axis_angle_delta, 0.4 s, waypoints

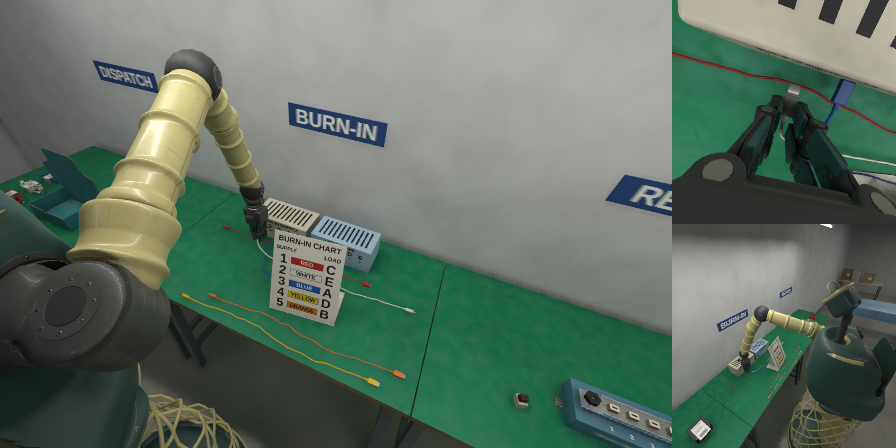R 772 -168 71, 0 0 -100, -32 -95 0, 15. Base. Camera -126 -536 945, 76 4 -65, 10 -99 5

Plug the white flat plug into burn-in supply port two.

position: 0.3 -0.6 -0.3; gripper: 0.0
base: 0.0 0.0 0.0
